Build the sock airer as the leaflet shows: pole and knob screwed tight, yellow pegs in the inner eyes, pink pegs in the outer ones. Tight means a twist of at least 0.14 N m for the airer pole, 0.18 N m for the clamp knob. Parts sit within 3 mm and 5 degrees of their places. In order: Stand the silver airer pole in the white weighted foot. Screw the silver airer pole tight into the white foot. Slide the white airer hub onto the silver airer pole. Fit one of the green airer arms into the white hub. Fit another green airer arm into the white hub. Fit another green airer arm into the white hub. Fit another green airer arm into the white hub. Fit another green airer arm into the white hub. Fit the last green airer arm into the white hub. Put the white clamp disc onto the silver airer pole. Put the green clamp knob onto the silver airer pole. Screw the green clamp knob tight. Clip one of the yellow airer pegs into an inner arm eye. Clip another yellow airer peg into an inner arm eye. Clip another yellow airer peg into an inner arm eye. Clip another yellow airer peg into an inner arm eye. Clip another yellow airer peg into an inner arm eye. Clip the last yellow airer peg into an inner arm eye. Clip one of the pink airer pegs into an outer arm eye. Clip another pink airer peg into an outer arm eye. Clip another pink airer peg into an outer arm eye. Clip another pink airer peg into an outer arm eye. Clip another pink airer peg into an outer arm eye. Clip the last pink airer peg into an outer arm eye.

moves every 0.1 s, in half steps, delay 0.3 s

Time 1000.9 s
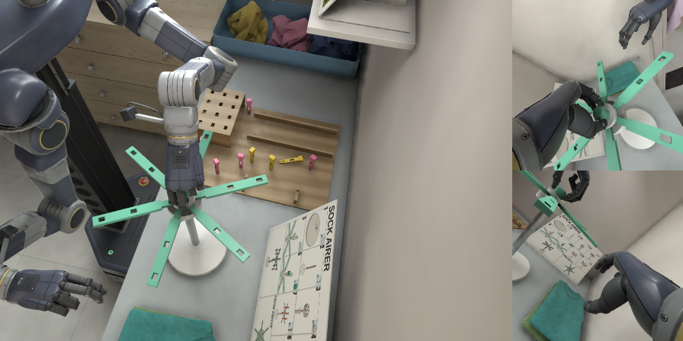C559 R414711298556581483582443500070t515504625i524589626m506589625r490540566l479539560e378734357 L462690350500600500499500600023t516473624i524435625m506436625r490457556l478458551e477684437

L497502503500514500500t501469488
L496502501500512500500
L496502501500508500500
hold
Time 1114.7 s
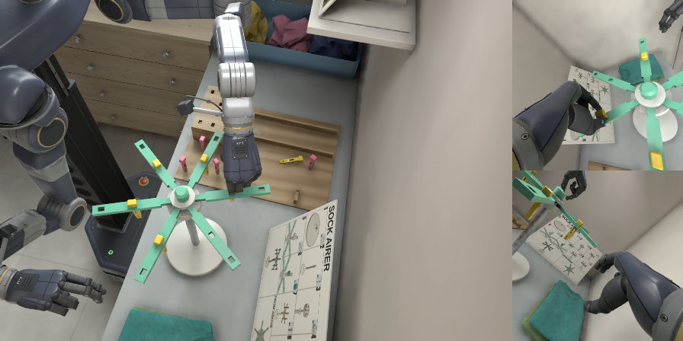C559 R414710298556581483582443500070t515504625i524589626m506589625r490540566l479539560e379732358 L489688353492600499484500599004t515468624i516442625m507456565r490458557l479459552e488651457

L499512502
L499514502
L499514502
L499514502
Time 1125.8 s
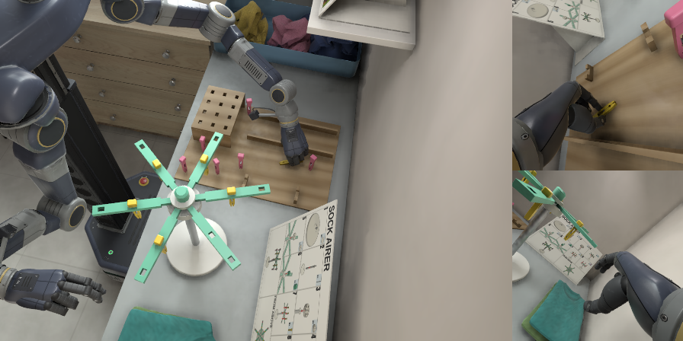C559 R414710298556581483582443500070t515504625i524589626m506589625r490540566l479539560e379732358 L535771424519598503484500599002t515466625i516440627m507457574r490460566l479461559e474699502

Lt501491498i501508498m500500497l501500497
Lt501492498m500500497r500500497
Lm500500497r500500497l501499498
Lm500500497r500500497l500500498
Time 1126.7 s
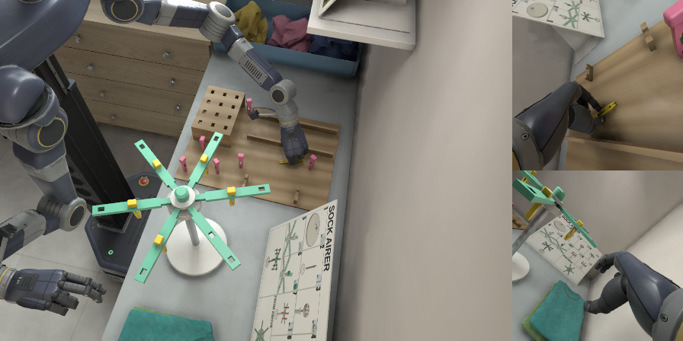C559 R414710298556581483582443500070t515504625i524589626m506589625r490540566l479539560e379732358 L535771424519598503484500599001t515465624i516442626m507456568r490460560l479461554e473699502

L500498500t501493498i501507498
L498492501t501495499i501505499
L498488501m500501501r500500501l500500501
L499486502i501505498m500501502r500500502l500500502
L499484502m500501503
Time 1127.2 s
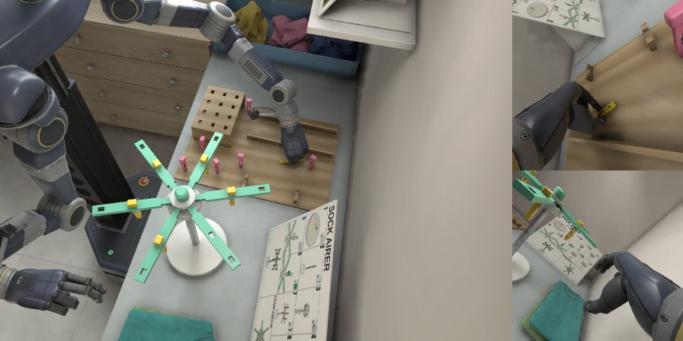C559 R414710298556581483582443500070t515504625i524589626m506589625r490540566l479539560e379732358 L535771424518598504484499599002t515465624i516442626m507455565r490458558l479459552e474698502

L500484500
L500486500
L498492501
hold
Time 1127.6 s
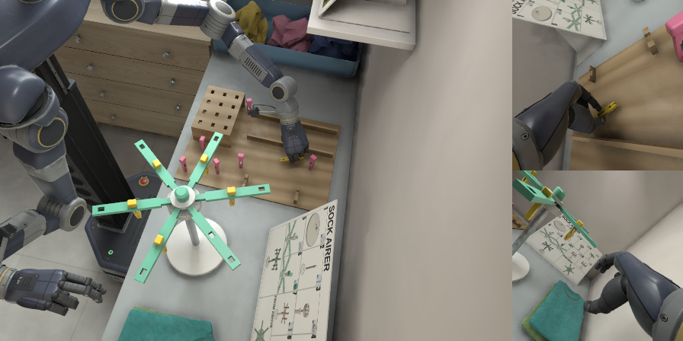C559 R414710298556581483582443500070t515504625i524589626m506589625r490540566l479539560e379732358 L535768424518598504484500599002t515466625i516442626m507456567r490458560l479459554e474697503

hold
hold
hold
hold
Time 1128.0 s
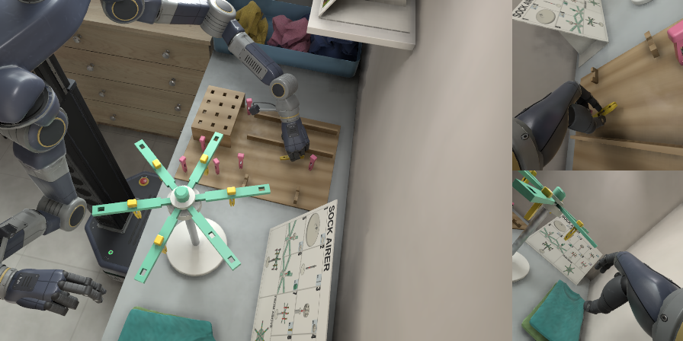C559 R414710298556581483582443500070t515504625i524589626m506589625r490540566l479539560e379732358 L535765424518598504484500599002t515466625i516441626m507456568r490458560l479459554e474696504

L499504498
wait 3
L493492504
L485484506
L476474511
L467466514e490478538
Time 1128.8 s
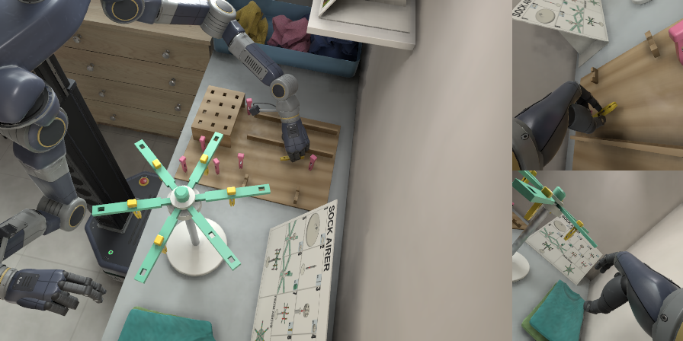C559 R414710298556581483582443500070t515504625i524589626m506589625r490540566l479539560e379732358 L536766424518598504484500599002t515466625i516441626m507456568r490458560l479459554e474696503

L458460519
L451462525
L446468530
L444472531500500500500t501493498e469484551
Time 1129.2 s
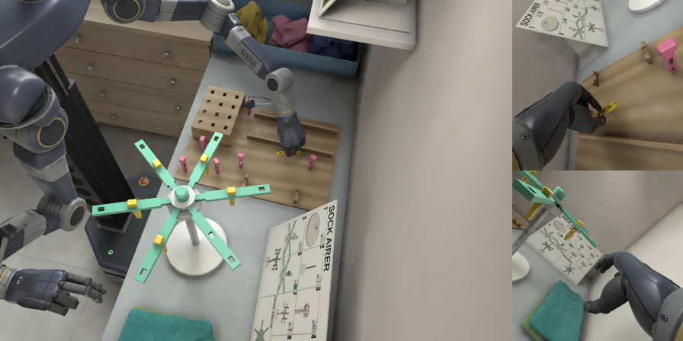C559 R414710298556581483582443500070t515504625i524589626m506589625r490540566l479539560e379732358 L531760426519598503484500599002t515466625i516441626m507456568r490458560l479459554e473693509

L441476532i501506499m500500499
L439480532t502492497i501507498r500500499l500500499
L438484531i501508498m500499498
L436488529r500499498e457490540
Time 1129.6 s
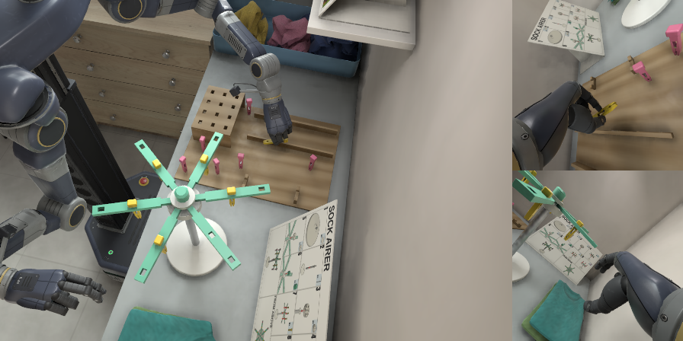C559 R414710298556581483582443500070t515504625i524589626m506589625r490540566l479539560e379732358 L520752432519598503483500599002t515465625i516441626m507456568r490458560l479459554e467690520

L435490527m500499498l500500499
L433494526t500493498
L430500525
L432504524
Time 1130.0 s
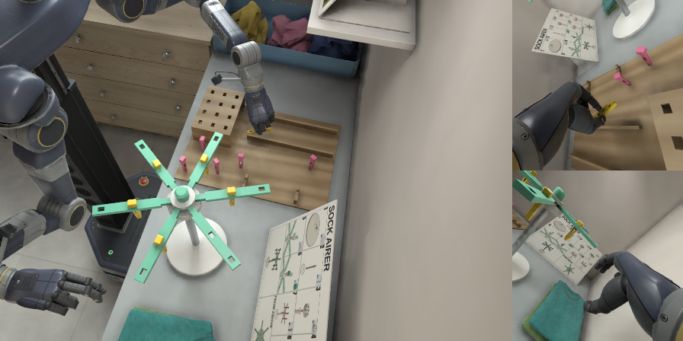C559 R414710298556581483582443500070t515504625i524589626m506589625r490540566l479539560e379732358 L506747439519598503483500599001t516465624i516441626m507455566r490458559l478459553e457688530

L431508522e448496528
L433512521
L440518517
L450522513
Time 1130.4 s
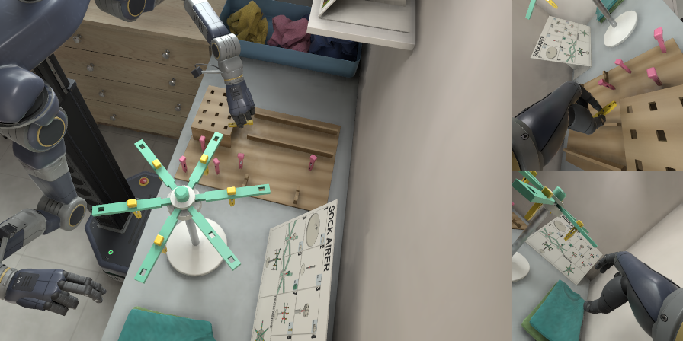C559 R414710298556581483582443500070t515504625i524589626m506589625r490540566l479539560e379732358 L491746444519598503483500599002t515465624i516441626m507455565r490458558l478459553e445688537

L463520509t501495499i501506498
L475514507t501496499m500501501r500501501l501500501
L487508504t501495499i501505498m500501502r500501502
L496504501
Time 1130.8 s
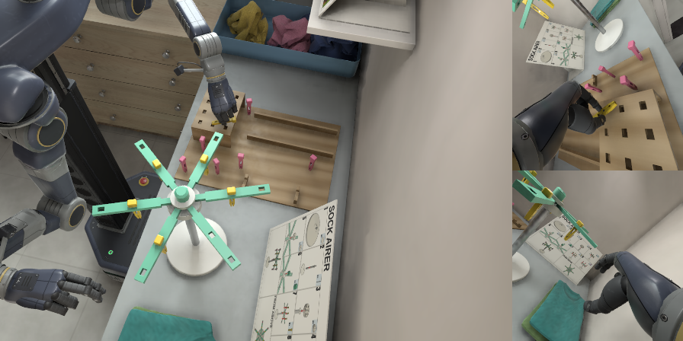C559 R414710298556581483582443500070t515504625i524589626m506589625r490540566l479539560e379732358 L478749448519598503483500599002t515465624i516441626m507455565r490458558l478459553e434688542

Li500505499m499500502l500500501
hold
hold
L501504502
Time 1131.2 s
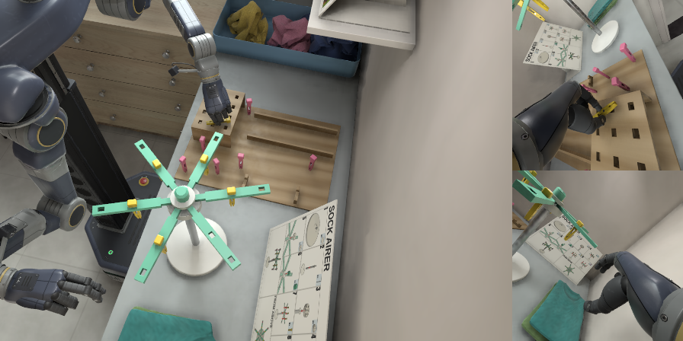C559 R414710298556581483582443500070t515504625i524589626m506589625r490540566l479539560e379732358 L475751449519598503483500599002t516465624i516441626m507456567r490459559l479459554e431689542

L501508504
L501510504
L501508502
L501508502
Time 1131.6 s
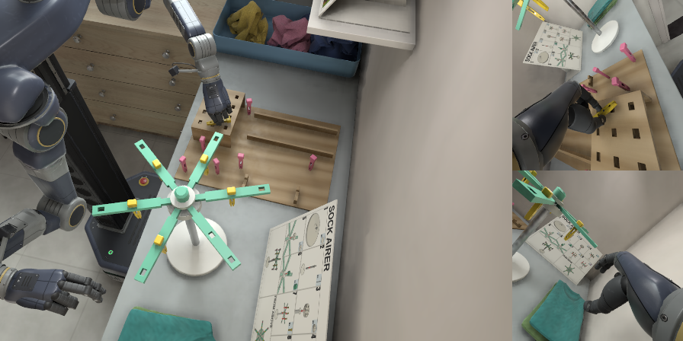C559 R414710298556581483582443500070t515504625i524589626m506589625r490540566l479539560e379732358 L475751449519598503483500599002t516465624i516441626m506456568r490458560l479459554e431688542

hold
L500506500
hold
hold
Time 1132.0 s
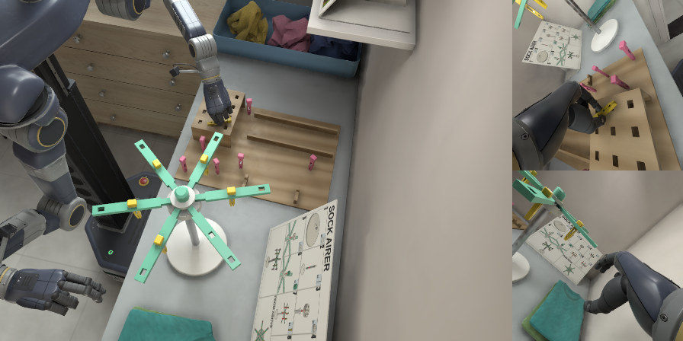C559 R414710298556581483582443500070t515504625i524589626m506589625r490540566l479539560e379732358 L475752450519598504484500599002t516465624i516441626m506456568r490458560l479459554e431688542

hold
Lt500498499i501503499
Lt501500500i500501500
Lt500501500i500498500
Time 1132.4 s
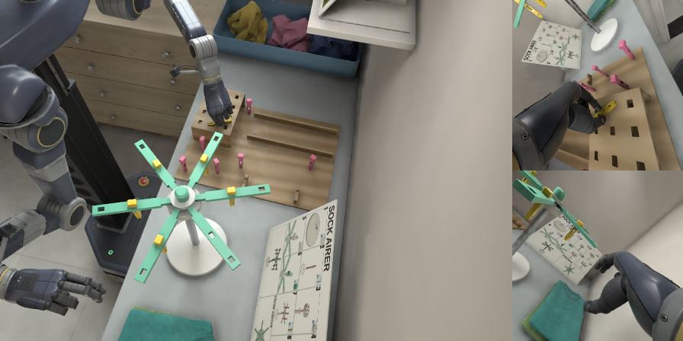C559 R414710298556581483582443500070t515504625i524589626m506589625r490540566l479539560e379732358 L475753450519598504483500599002t516465624i516441626m506456568r490458560l479459554e431689542

Lt500502500i499497500
Lt500504500i499496500
Lt500508500i499491499m500500501r500500502l500501501
Lt500509500i500490499m500500502l500501503
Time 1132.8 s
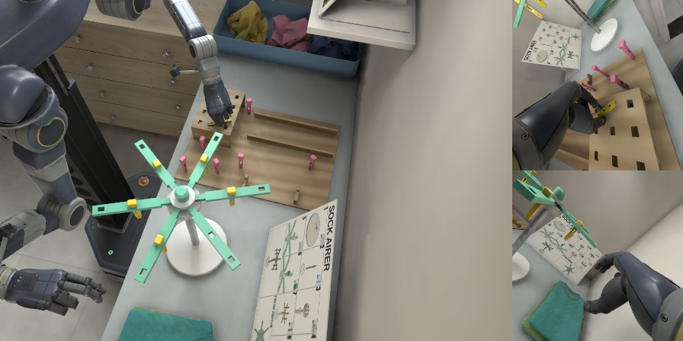C559 R414710298556581483582443500070t515504625i524589626m506589625r490540566l479539560e379732358 L475753450519598503483500599004t516467624i516440626m506456568r490458560l479459554e431689542

Lt499506500i500493499m500500502r500500503l501502503
Li500497500m500500502
Lm500500502r500500502l500500502
Lt500501500m500500502r500500502
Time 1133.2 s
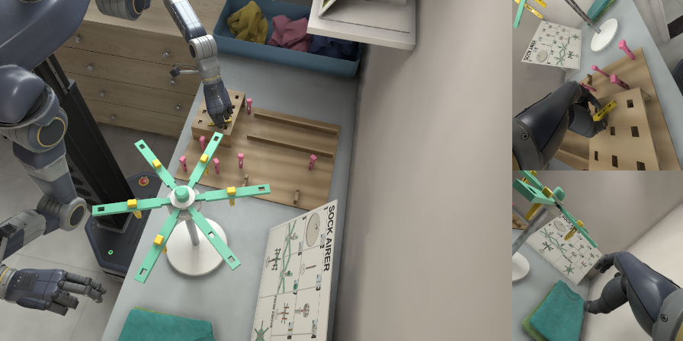C559 R414710298556581483582443500070t515504625i524589626m506589625r490540566l479539560e379732358 L475753450519598503483500599017t516475624i515431625m506456569r490459562l479460556e431689542

Lm500500502
Li500501500m500500502l500500501
Lm500500502r500501501
Lr500501501
L500500500499500502500m500500501
L500492500498498507500
L502484501498498513500
L504480501495500520500
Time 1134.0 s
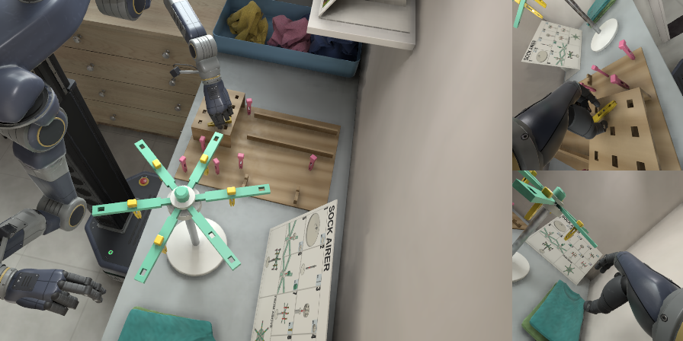C559 R414710298556581483582443500070t515504625i524589626m506589625r490540566l479539560e379732358 L475753450519598503483500599019t515477624i515429626m506456573r490459566l479461559e431689542

L509484502495500526500
L514490504494498531500
L514494504493498533500
L512496505493498533500
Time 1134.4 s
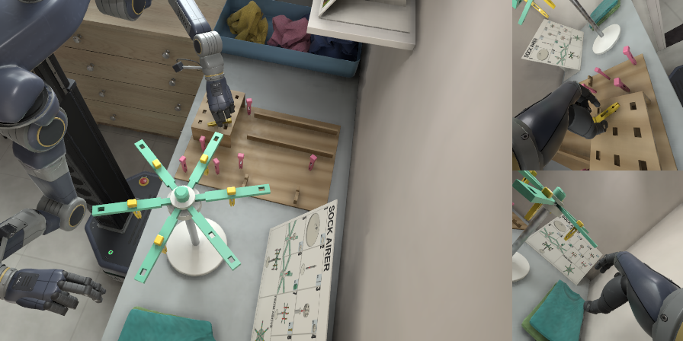C559 R414710298556581483582443500070t515504625i524589626m506589625r490540566l479539560e379732358 L475749449509600501483500599019t515477624i515429626m506456574r490460566l479461559e435684543

L511498503493498533500
L513498502493498533500
L516498504493498533500
L514500504493498533500
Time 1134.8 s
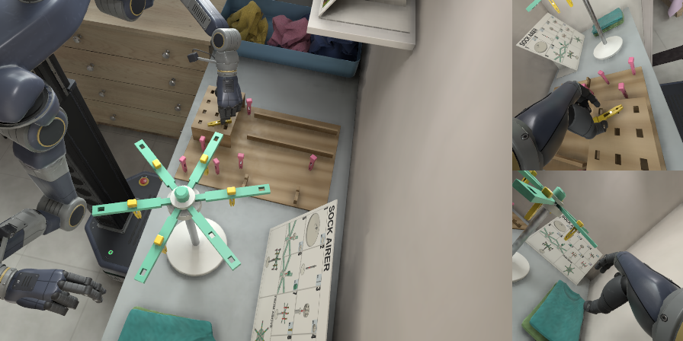C559 R414710298556581483582443500070t515504625i524589626m506589625r490540566l479539560e379732358 L478747450485599497481501598019t515477624i515429626m506456574r490460566l479461559e441683541

L512504505492498531500e528510481
L514508504494498531500
L516510504495498533500
L515510502493498533500
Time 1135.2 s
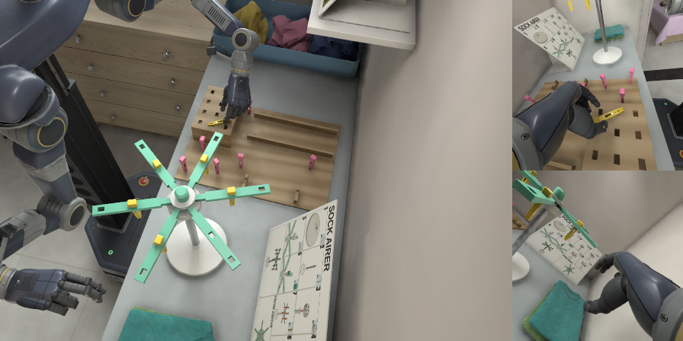C559 R414710298556581483582443500070t515504625i524589626m506589625r490540566l479539560e379732358 L480746451460591491480501598019t515477624i515429626m506456574r490460566l479461559e447686537

L513510502493498533500
L514512504493498533500
L511512503494498531500
L509514502495498526500
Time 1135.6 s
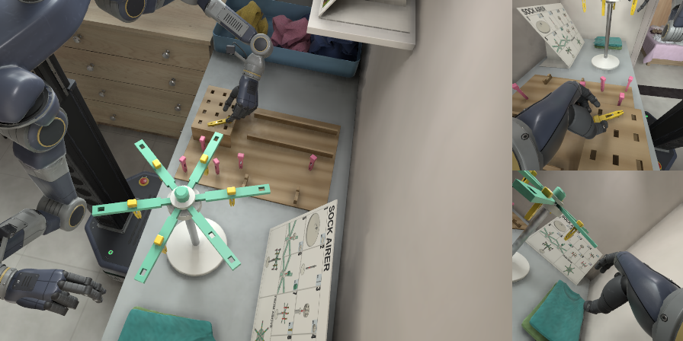C559 R414710298556581483582443500070t515504625i524589626m506589625r490540566l479539560e379732358 L483746451439578486478501598019t515477624i515429626m506456574r490460566l479461559e453690532

L505514503496498522500e520510475
L502514501496498516500
L500512500498500509500
L498508501499500504500
